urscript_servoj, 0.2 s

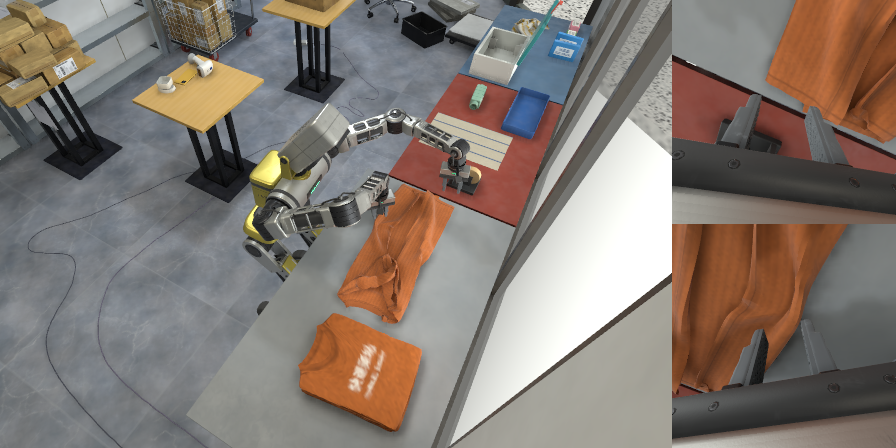R joints 120 -8 -111 94 -64 62 145, 338 123 81, 8 8 -99, -79 -60 -11, 36. L joints 105 46 -103 65 -80 87 -65, 563 348 120, 9 -2 -100, -99 -12 -9, 48. Torso joints 282. Base. Camera 622 -901 1391, -26 55 -80, 90 43 1
servoj([2.0947, -0.1446, -1.9290, 1.6420, -1.1211, 1.0776, 2.5297]) # right
rq_move(171) # right
servoj([1.8372, 0.8022, -1.7955, 1.1352, -1.4035, 1.5271, -1.1311]) # left
rq_move(144) # left
set_torso([0.282])
set_base([0.000, 0.000, 0.0000])

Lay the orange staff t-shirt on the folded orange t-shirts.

servoj([2.0873, -0.1350, -1.9016, 1.6391, -1.1588, 1.0624, 2.4081]) # right
servoj([1.8329, 0.8180, -1.7935, 1.1580, -1.4080, 1.5015, -1.0270]) # left
set_base([0.000, 0.000, 0.0001])
